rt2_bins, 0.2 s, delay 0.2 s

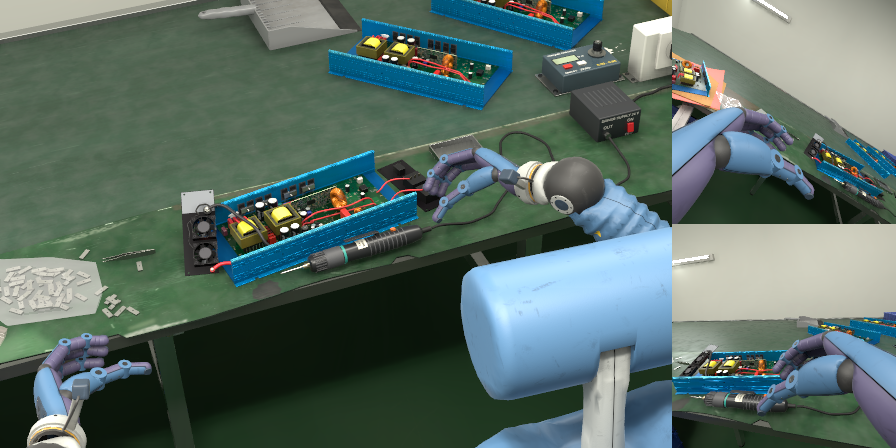R 795 -163 128, 29 75 -60, 95 -16 26, 42, tips 15 12 144, 23 69 142, 6 69 142, -10 71 137. L 556 382 203, 56 -79 -27, -82 -57 -1, 59, tips 15 -5 144, 23 -78 142, 6 -79 142, -10 -80 137. Camera -496 399 1206, 75 -23 -62, -33 -94 -5

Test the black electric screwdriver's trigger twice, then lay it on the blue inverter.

0 139 152 116 117 118 141 162 128 128 128 128 128 128 128 128 128 128 128 128 128 128 128 128 128 128 124 128 128 128 128 128 128 128 128 128 128 128 128
